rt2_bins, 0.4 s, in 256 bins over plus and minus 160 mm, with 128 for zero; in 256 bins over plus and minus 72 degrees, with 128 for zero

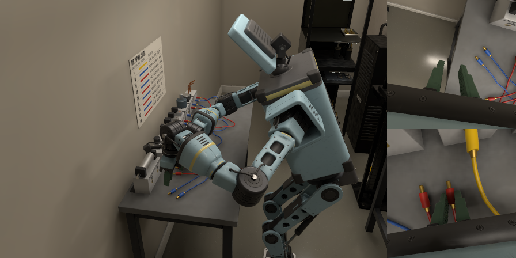R 530 127 15, 32 3 -95, 9 -100 0, 13. L 486 446 187, 17 0 -99, 2 -100 0, 28. Base. Camera 148 1340 916, 22 -85 -48, -97 -23 -4

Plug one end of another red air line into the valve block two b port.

0 129 123 161 128 126 126 255 128 128 128 128 128 128 189 128 128 128
